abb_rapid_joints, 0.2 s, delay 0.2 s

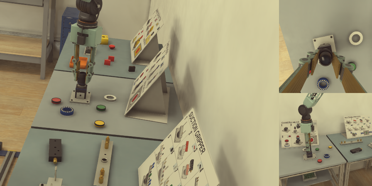R joints 36 43 98 0 40 163, 680 -477 110, 0 0 -100, -33 -94 0, 42. Torso joints 156. Camera -1136 -577 856, 91 -9 -40, -3 -99 14
MoveAbsJ [36.2,42.6,97.9,0.0,39.5,163.1], vmax, fine, tool0;
g_MoveTo 41.6;
Set_torso [156.4];

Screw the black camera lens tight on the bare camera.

MoveAbsJ [36.2,42.5,97.9,0.0,39.6,162.5], vmax, fine, tool0;
g_MoveTo 54.5;
